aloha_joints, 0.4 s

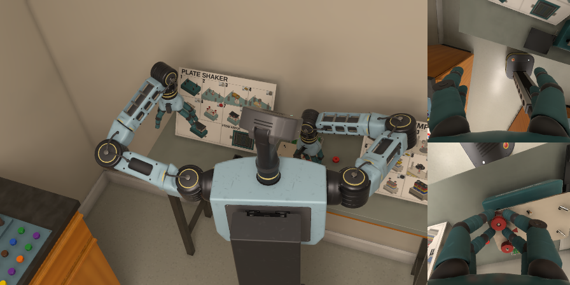R joints 89 41 -103 116 -97 78 -164, 401 -114 103, 0 0 -100, 51 86 0, 12, tips 19 -14 131, 19 14 131, -19 13 131, -19 -14 131. L joints 109 78 -80 113 -74 115 -51, 379 347 344, 0 0 -100, 0 -100 0, 112, tips 19 66 131, 19 -66 131, -19 -66 131, -19 66 131. Torso joints 786. Base. Camera -830 -96 1638, 64 17 -75, 12 -99 -12
[1.910, 1.361, -1.395, 1.979, -1.285, 2.002, -0.883, 1.00, 0.019, 0.066, 0.131, 0.019, -0.066, 0.131, -0.019, -0.066, 0.131, -0.019, 0.066, 0.131, 1.556, 0.715, -1.793, 2.018, -1.688, 1.364, -2.861, 0.10, 0.019, -0.014, 0.131, 0.019, 0.014, 0.131, -0.019, 0.013, 0.131, -0.019, -0.014, 0.131, 0.786, 0.000, 0.000, 0.000]

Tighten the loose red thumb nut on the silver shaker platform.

[1.910, 1.361, -1.395, 1.980, -1.285, 2.002, -0.883, 1.00, 0.019, 0.066, 0.131, 0.019, -0.066, 0.131, -0.019, -0.066, 0.131, -0.019, 0.066, 0.131, 1.557, 0.714, -1.793, 2.017, -1.685, 1.367, -2.856, 0.02, 0.019, -0.009, 0.131, 0.019, 0.009, 0.131, -0.019, 0.008, 0.131, -0.019, -0.009, 0.131, 0.786, 0.000, 0.000, 0.000]
